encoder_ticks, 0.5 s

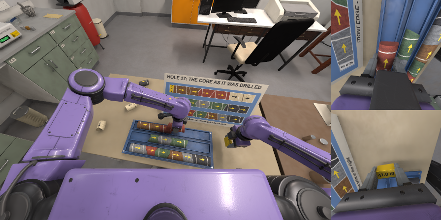R joints 90 106 63 142 -86 -88 -21, 283 -354 87, 0 0 -100, -100 7 0, 46. L joints 97 5 66 100 -65 -79 17, 370 -64 92, 0 1 -100, -99 16 0, 46. Torso joints 847. Base. Head 0 59. Camera 118 -1 697, 52 0 -86, 0 -100 0
3074,3250,2767,3659,1068,1050,1808,46,3146,2101,2804,3190,1310,1149,2238,46,847,0,0,2048,2049,2719

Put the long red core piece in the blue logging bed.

3073,3254,2774,3662,1075,1045,1807,34,3135,2028,2812,3127,1321,1151,2246,34,844,0,0,2048,2049,2719
